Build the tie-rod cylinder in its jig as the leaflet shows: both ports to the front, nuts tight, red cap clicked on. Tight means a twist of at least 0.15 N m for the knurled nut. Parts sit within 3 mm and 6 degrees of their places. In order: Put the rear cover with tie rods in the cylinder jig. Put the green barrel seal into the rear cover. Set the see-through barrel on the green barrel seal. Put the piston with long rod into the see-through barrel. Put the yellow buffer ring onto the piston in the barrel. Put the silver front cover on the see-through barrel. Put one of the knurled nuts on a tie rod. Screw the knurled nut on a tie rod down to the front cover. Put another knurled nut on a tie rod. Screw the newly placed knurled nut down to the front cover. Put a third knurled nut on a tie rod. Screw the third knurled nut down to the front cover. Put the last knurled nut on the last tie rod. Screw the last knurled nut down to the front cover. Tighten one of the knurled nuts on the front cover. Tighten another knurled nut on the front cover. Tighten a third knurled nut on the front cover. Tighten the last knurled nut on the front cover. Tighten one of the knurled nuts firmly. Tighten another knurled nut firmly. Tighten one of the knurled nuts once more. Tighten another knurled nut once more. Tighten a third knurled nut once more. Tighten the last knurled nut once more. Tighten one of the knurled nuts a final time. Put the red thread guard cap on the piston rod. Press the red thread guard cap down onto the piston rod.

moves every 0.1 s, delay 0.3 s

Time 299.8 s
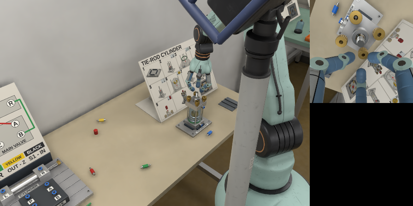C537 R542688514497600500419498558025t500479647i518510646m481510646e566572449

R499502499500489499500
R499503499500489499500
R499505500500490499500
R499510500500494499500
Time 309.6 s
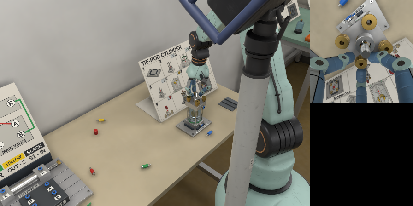C537 R541693514500600500405500532018t500484647i516509647m485508647e564574451

Rt500513495i488493493m515491492
R500500500500507500500t500513495m515491492
R500500500500520500500
R500500500500530500500i488494493
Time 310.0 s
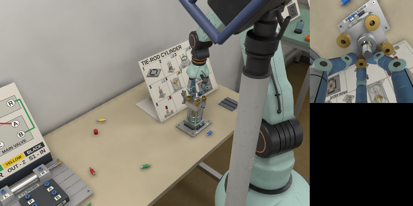C537 R541693514500600500405500532015t500484647i513507647m487508647e563574451

R500500500500533500500i487494493m513490492
R500500500500525500500
R500500500500512500500
Ri486496493m512488492
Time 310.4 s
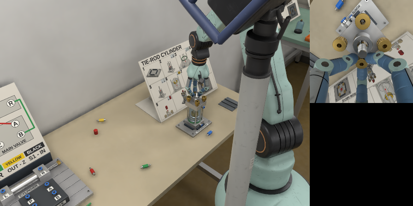C537 R541693514500600500420500560014t500485647i514507647m488509647e563574451

hold
Rt500512494i485496493m513487492
Rt500506497i492497496m507493496
Rt500500501i500499500m500501500
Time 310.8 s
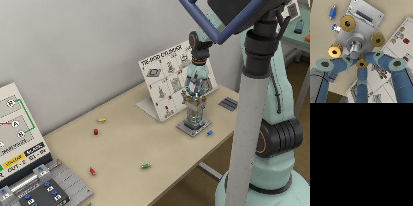C537 R542693514500600500431500573015t500485647i515507647m488509647e563574451

Rt500498500i502501500m498501500
Rt500496500i503502500m496502500
Rt500494499i504504500m495502500
Rm496501499
Rt500498500i501502500m497500500
Rm499499500
R500500500500492500500t500501500i499500500
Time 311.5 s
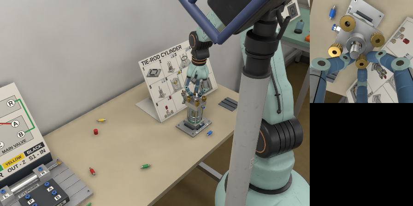C537 R541693514500600500431500573026t500479647i519510647m483512647e563574451

R500500500500480500500
R500500500500471500500
R500500500500468500500
R500500500500474500500t500506500i495497500m505497500
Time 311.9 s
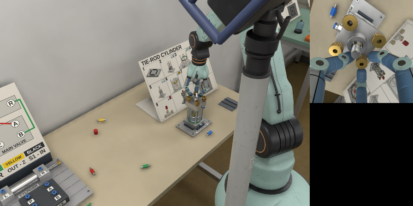C537 R541693514500600500422500562026t500479647i519510647m482511647e564574451

hold
Rt500506500i495497500m505497500
R500500500500500500500t500506499i494497499m505497499
Rt500504498i495497498m504497498
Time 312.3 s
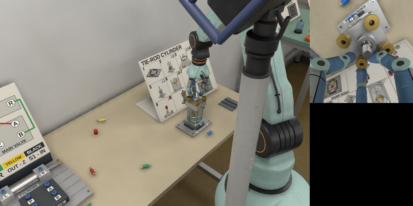C537 R541693514500600500405500532017t500484647i515508647m486509647e564574451

Rt500509495i489494493m511493493
Rt500514492i483490489m517490489
Rt500515492i482489488m518490488
Rm518490489
Rt500514493
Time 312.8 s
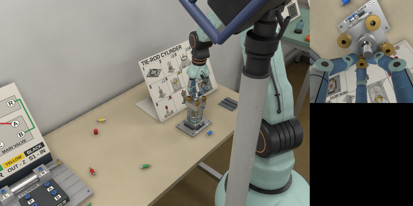C537 R542693514500600500405500532013t500486646i513508646m487507646e564574451

R500499500500507500500
R500499500500520500500
R499499500500529500500
R499499500500532500500
R500499500500526500500i481493489m515488490
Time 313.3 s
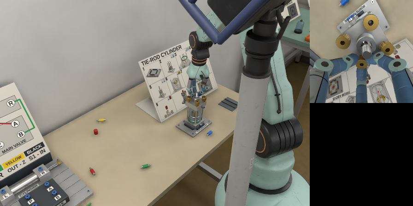C537 R542693514500600500410500544013t500486646i514506646m488508646e564574451

hold
R499500500500503500500
R499499500i480494489m514487490
hold
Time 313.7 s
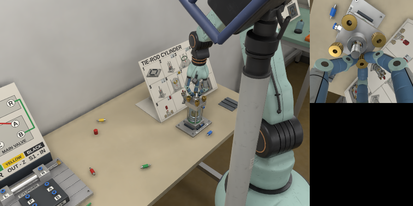C537 R542693514500600500431500572013t500486646i515505646m489509646e563574452

Rt500507497i489497496m507493496
Rt500501500i500499500m501500500
Rt500498500i502501500m498501500
Rt500496499i503502499m497502499
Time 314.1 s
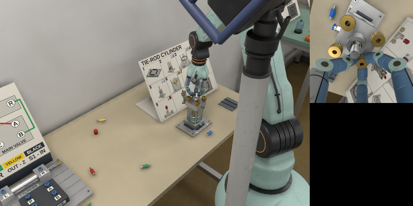C537 R541693514500600500431500572015t500485647i515506647m488509647e563574452

Rt500496499i503502499m497502499
hold
Rt500498500i501502500m497501500
hold
R500501500500494500500i499502500m498499500
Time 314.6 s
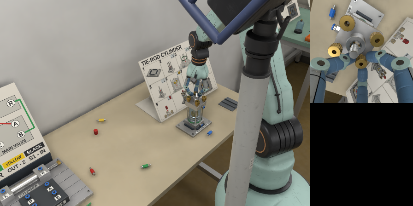C537 R541693514500600500431500572023t500480646i519508646m485511646e563574451

R500501500500482500500
R500500500500474500500m499499500
R500500500500471500500m499500500
R500500500500477500500t500510500i491495500m508495500
R500500500500489500500t500505498i494497497m505496498
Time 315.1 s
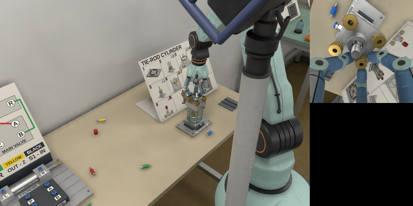C537 R541693514500600500416500555025t500479646i518510646m483511646e563574452

Rt500503500i497499500m502499500
Rt500505498i494497497m504497498
Rt500514494i483490491m515491492
Rt500522488i474485482m525486483
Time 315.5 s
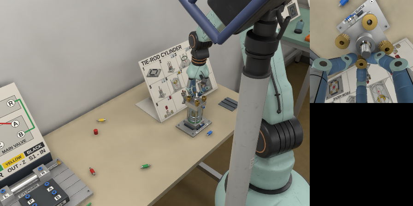C537 R541693514500600500407500536017t500483646i514508646m486508646e563574452

Rt500523487i472484480m526485481
hold
R500500500
R500501500t500522487m524484482
R500502500
R499503500
R499503500500502500500
R500503500500505500500
R500503500500507500500
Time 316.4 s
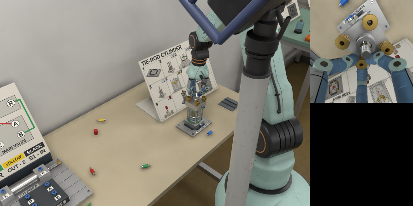C537 R541694514500600500407500536013t500486646i513506646m488508645e563574452

R500503500500507500500
R500503500500508500500
R500503500500508500500i472488481m523482482
R500503500500508500500
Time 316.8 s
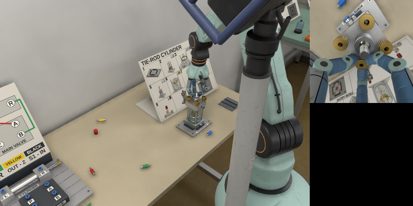C537 R541694514500600500410500544013t500486646i513506645m488509645e563574452

R500503500499508500500
R500503500499508500500
R500503500500508500500
R500503500500508500500
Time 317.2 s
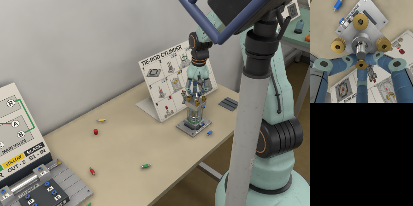C537 R541694514500600500417500556012t500486646i513506646m488508645e563574452

R500503500500507500500
R500503500500508500500m523481482
R500503500500508500500
R500503500500506500500
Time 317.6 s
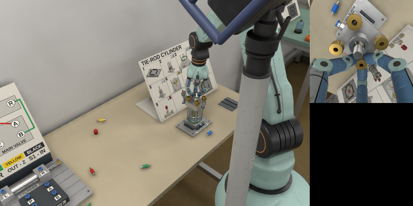C537 R541694514500600500423500563012t500486646i513505645m489509645e563574452

hold
Ri471490481m521480482
hold
hold
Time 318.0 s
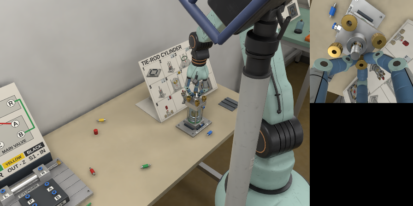C537 R541694514500600500428500569012t500486646i514505645m489509645e563574452

Rt500512494i484495492m512490492
Rt500501500i500499500m501500500
Rt500498500i502501500m498501500
Rt500496500i503502500m497501500
hold
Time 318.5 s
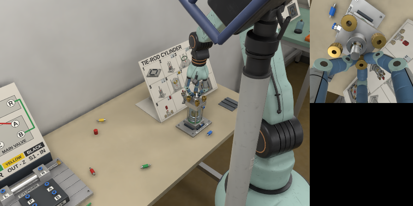C537 R541694514500600500428500569015t500484646i515505646m488510645e563574452

hold
Rt500499500i501501500m499500500
Rt500499500i501502500m498500501
Rt500499500m497500501
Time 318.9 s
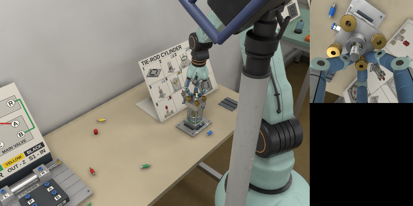C537 R541695514500600500428500570022t500481646i518508646m485510646e563575452

Rt500499500i500502501
Rm498500501
hold
Ri500501500
hold
R500499500500498500500
R500498500500488500500
R500496500500476500500
R500497500500470500500
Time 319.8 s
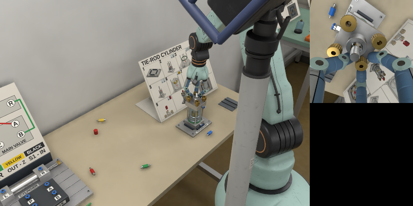C537 R541694514500600500427500569025t500480646i518510647m482510647e563574452

R500499500500472500500t500505500i495497500m505497500
R500500500500483500500t500510500i491495500
Rt500504500i496497500m505497500
R500500500500499500500t500499500i500499500m505497500
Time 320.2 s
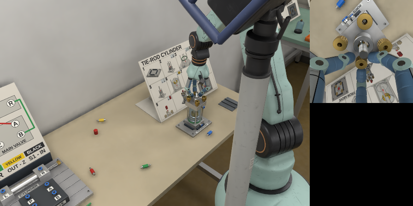C537 R541693514500600500407500536023t500481646i517510647m483510647e563574451

Rt500505497i493496496m506496496
Rt500513494i484491491m514492491
Rt500515493i482489489m516491489
Rm515491491
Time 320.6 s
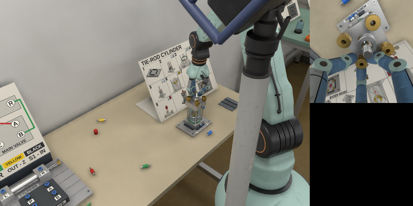C537 R541693514500600500405500531016t500484647i514508647m487507648e564574451

Ri483490490
R499500500
R499501500
R500502500
R500503500500501500500t500515492i481489488m517490489
R500503500500505500500t500517491i479488486m519488487
R500503500499509500500t500518491i477487485m521487486
R500502500499511500500t500518490
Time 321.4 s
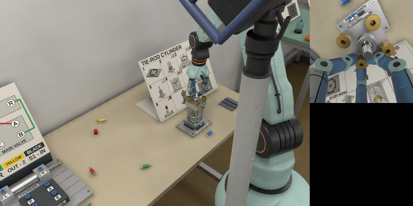C537 R541694514500600500405500531013t500485646i513507647m488507646e563574452

R499502500500512500500
R499502500500512500500m520486486
R499502500500512500500
R499502500500513500500
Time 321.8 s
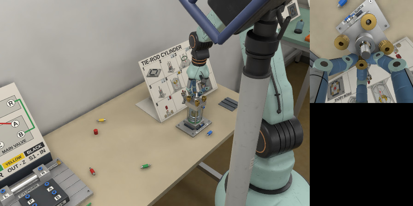C537 R541694514500600500410500543013t500485646i513507646m488508646e563574452

R500502500500513500500
R500502500500512500500
R499502500500512500500i475489485m519485487
R499502500500512500500
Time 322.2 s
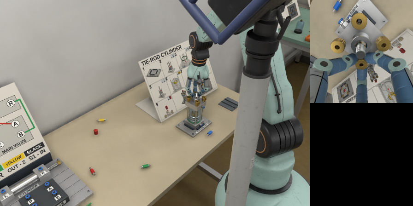C537 R541694514500600500419500559013t500485646i514506646m489508646e563574452

R499502500500511500500
R499502500500507500500
hold
Ri475490484m518484486
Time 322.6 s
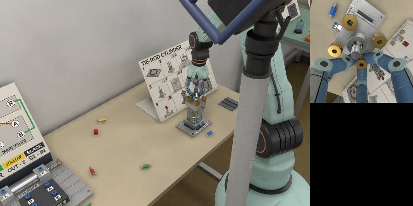C537 R541694514500600500430500571013t500485646i514506646m489508646e563574452

R499502500500501500500
hold
hold
Rt500514493i481492489m514488490
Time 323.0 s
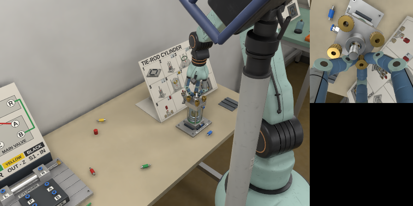C537 R541694514500600500433500574013t500485646i514506646m488508646e563574452

Rt500505498i493497497m505496497
Rt500499500i501500500m499500500
Rt500497500i503502500m497501500
Rt500496500i503502500m497502500
hold
Ri502502500m498501500
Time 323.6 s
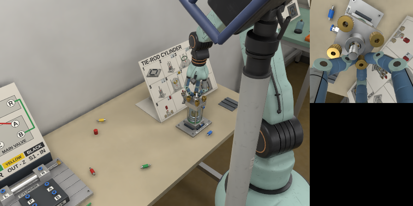C537 R541694514500600500433500574016t500483647i515507647m487508646e563574452

Rm498501500
hold
Rt500499500
Ri500501500m499500500
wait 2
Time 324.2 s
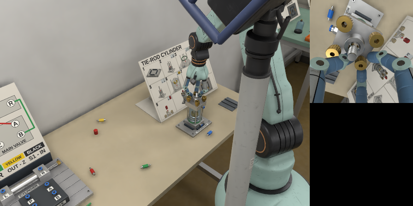C537 R541694514500600500433500574025t500479647i518510647m483510646e563575452

R500498500500486500500
R500496499500472500500
R500497500500467500500
R500499500500469500500t500506500i495497500m504497500
R500500500500481500500t500502499i498499499m502499499
R500500500500493500500t500508497i490494496m509495496
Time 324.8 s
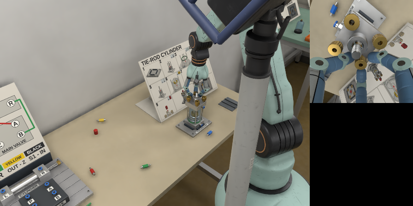C537 R541693514500600500416500554025t500479647i518510647m482510646e563574451

Rt500501500i496498500m503498500
R500500500500500500500t500499500i501500500m499501500
Rt500506497i492495495m507496496
Rt500514493i484491489m516491490
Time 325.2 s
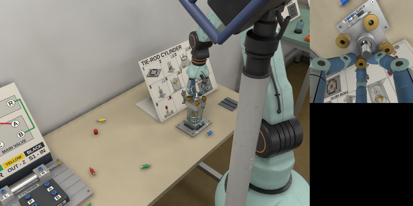C537 R541693514500600500406500533016t500483646i514508645m486508645e563574451

Rt500514493i483490489m517490490
Rt500510495i487493493m512492493
Rt500510495i487492493
Rt500511495
R500501500i486491492m512491493
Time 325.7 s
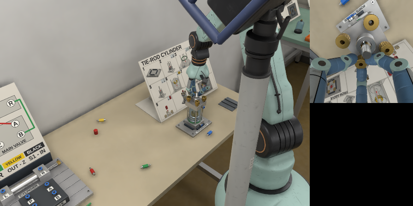C537 R541693514500600500406500533014t500484645i513507645m488508645e563574451

hold
R500502500t500512494i485491491m513491492
R500503500t500513493i484491490m514490491
R500503500500504500500t500514493i483490489m516489490
R500503500500508500500t500515492i481489488m517488489
R500503500500509500500i482489488
R500503500500509500500
R500502500500509500500
R500502500500510500500
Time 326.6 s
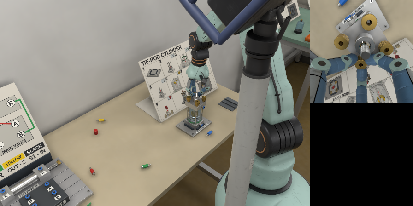C537 R541694514500600500408500540013t500484645i512507645m488508644e563574452

R500502500499510500500
R500502500499509500500i481491489m515486489
R500503500500509500500
R500502500500510500500
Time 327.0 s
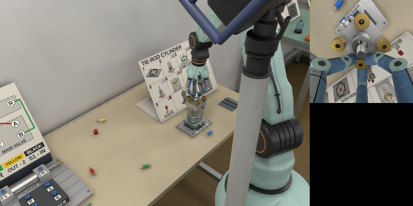C537 R541694514500600500415500552013t500484645i513506644m489509644e563574452

R500502500500510500500i480493489m514485489
R500502500500509500500
R500502499500506500500
Ri479495489
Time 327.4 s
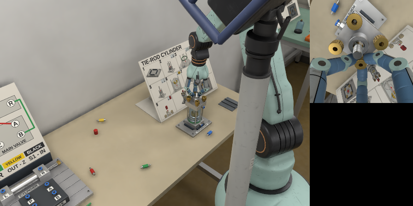C537 R541694514500600500424500565013t500484645i513505644m489508644e563574452

hold
hold
Rt500508496i489497495m507492495
Rt500499500i500499500m501500500
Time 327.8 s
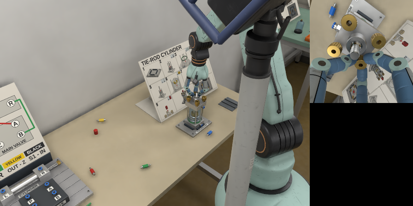C537 R541694514500600500427500568014t500484645i513505644m488509644e563574452

Rt500498500i501501500m499501500
Ri501501500m499500500
hold
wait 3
Rm501499499
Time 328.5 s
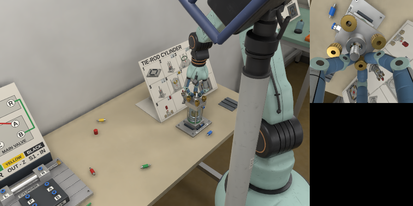C537 R541694514500600500427500569017t500482645i515506645m487510644e563574452

R500501500
Rm501498499
Ri499499499
hold
Rm502498500
Rt500499500i501501500m500499500
R500499500
R500498500t500499500m500500499
R500498500m500500499
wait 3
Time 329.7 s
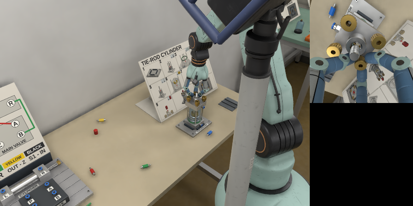C537 R541694514500600500427500569019t500481645i516506644m486509644e563574452

R500497500t500498500i502501500m498502500
R501493500
R501488499i503502501m498501501
R500484499500497500500t500497501i503504502m495501502
R499484499500487500500t500502500i496500500m501498501
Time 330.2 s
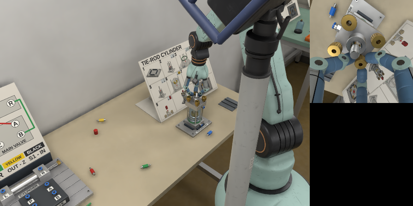C537 R541692514500600500427500569022t500479645i517507644m485510644e564574451

R498485499500477500500t500500501i500502501m499500502
R497484498500469500500t500505499i493497498m506496498
R496482496500465500500t500499501i501501501m499500501
R495482495500464500500t500499501i502501501
